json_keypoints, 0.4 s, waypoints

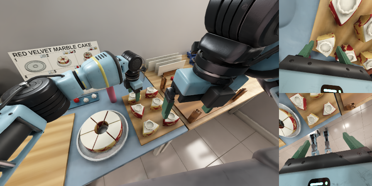R 330 -158 243, 0 0 -100, 0 -100 0, 110. L 579 -33 59, 0 0 -100, -91 -42 0, 75. Base. Camera 211 -12 458, 68 -10 -72, -15 -99 0
{"right": {"points": [329.7, -158.0, 363.2, 329.7, -93.1, 243.1, 329.7, -223.1, 243.2]}, "left": {"points": [580.0, -32.6, 179.5, 536.5, -52.2, 59.6, 622.5, -12.9, 59.3]}, "base": [0.0, 0.0, 0.000]}

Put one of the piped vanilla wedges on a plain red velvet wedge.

{"right": {"points": [329.6, -158.0, 363.3, 329.6, -93.0, 243.2, 329.6, -223.0, 243.3]}, "left": {"points": [579.9, -32.6, 171.3, 536.5, -52.1, 51.5, 622.5, -12.9, 51.2]}, "base": [-0.2, -0.1, 0.000]}
